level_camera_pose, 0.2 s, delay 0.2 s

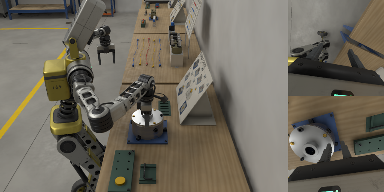R -2 785 1168, 1 100 0, -5 0 -100, 30. L -260 748 1821, 0 100 0, 98 0 17, 80. Base. Camera 912, -1 48 87, 100 2 0
R499696542501600500495500400030 L435687705500600500598500517080 B500500500

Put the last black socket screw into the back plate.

R485706525500600500495500400030
